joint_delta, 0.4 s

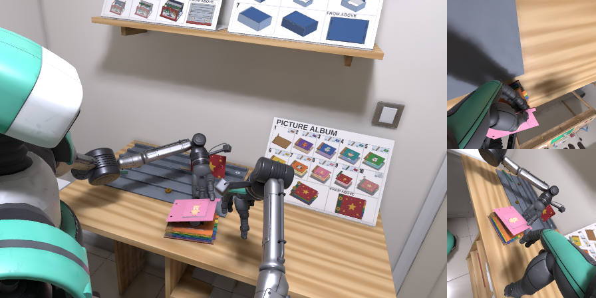R joints 75 27 -59 94 87 -79 -27, 481 20 167, -1 -2 -100, 6 100 -2, 86, tips 16 -4 124, 24 97 126, 6 97 125, -10 41 66, -21 39 60. L joints 43 36 -17 66 92 -104 82, 514 220 84, -25 -97 -1, -9 2 100, 0, tips 15 -41 124, 23 -52 126, 7 -54 125, -10 -42 56, -22 -42 51. Torso joints 240. Base. Camera 147 -502 679, 42 78 -45, 89 -44 8

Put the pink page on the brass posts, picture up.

R500500500500500500500499t500500500i500500500m500500500r500500500l501500500 L499503495497504500495500t504484494i498510496m499507497r500499500l501500500 B500500500
